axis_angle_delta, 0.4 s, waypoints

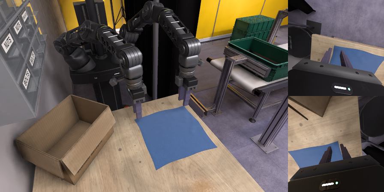R 630 40 48, 6 2 -100, -100 2 -6, 34. L 632 270 48, 2 0 -100, 100 -1 2, 34. Camera 1176 -117 592, -74 26 -62, 35 94 -3

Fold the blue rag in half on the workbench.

right position: 0.0 0.1 -3.5; rotation: -0.34 0.89 -0.30 1.7
left position: 0.1 0.3 -3.5; rotation: 0.01 -0.09 -1.00 0.4
